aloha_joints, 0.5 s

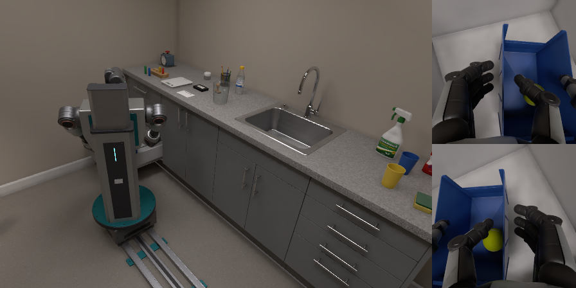R joints 31 -3 -38 48 4 -38 118, 728 -82 321, 59 19 -78, 20 -98 -9, 36, tips 0 -28 145, 23 26 147, 0 26 147, -23 26 147. L joints 28 -8 -36 46 -18 -43 144, 706 65 321, 62 -2 -79, 8 -99 8, 36, tips 0 27 145, 23 -26 146, 0 -26 147, -23 -26 147. Torso joints 393. Base. Camera -1564 -169 1679, 82 -25 -51, -24 -97 8
[0.482, -0.148, -0.624, 0.804, -0.310, -0.756, 2.517, 0.28, 0.000, 0.027, 0.145, 0.023, -0.026, 0.146, 0.000, -0.026, 0.147, -0.023, -0.026, 0.147, 0.538, -0.054, -0.655, 0.830, 0.073, -0.663, 2.052, 0.28, 0.000, -0.028, 0.145, 0.023, 0.026, 0.147, 0.000, 0.026, 0.147, -0.023, 0.026, 0.147, 0.393, 0.000, 0.000, 0.000]

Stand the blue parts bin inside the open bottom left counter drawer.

[0.388, -0.101, -0.584, 1.306, -0.243, -1.130, 2.339, 0.29, 0.000, 0.028, 0.145, 0.023, -0.026, 0.146, 0.000, -0.026, 0.147, -0.023, -0.026, 0.147, 0.454, 0.050, -0.634, 1.347, 0.094, -1.052, 2.048, 0.28, 0.000, -0.027, 0.145, 0.023, 0.026, 0.147, 0.000, 0.026, 0.147, -0.023, 0.026, 0.147, 0.394, 0.000, 0.000, 0.000]
